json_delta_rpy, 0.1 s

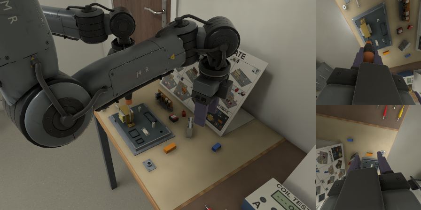R 399 -270 233, 0 0 -100, -94 -33 0, 52. L 308 5 201, -1 -1 -100, 83 -56 0, 28. Base. Camera 47 -577 630, 43 65 -63, 84 -55 0

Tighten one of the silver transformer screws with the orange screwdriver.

{"left": {"position": {"x": -0.5, "y": 0.4, "z": 0.0}, "rotation": {"roll": 0.0, "pitch": -0.3, "yaw": -9.5}, "grip": 0.00}}
